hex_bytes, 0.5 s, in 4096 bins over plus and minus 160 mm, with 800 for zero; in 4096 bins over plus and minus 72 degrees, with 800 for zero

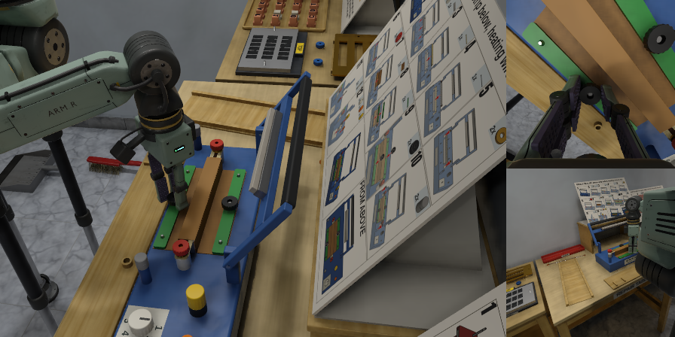R -152 574 624, 0 100 0, 62 0 -78, 25. Base. Camera 660, -2 64 77, 100 4 0

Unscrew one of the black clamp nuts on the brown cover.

8027FB7FF7FC800456FEA800800800
